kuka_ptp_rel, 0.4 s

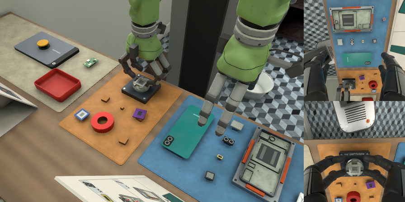R joints -26 -32 39 106 121 146 69, 317 -83 32, 0 0 -100, 20 98 0, 40, tips 18 -28 131, 18 28 131, -18 28 131, -18 -28 131. L joints -8 -33 84 65 110 160 -78, 429 151 143, 0 0 -100, 97 -26 0, 126, tips 18 74 147, 18 -74 147, -18 -74 147, -18 74 147. Torso joints 723. Camera 791 128 497, -63 -25 -74, -38 93 1

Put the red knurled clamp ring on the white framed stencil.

R: PTP_REL {A1 0.42, A2 -1.76, A3 5.71, A4 -1.76, A5 -4.36, A6 5.28, A7 -4.78}
R: GRIP(40.7)
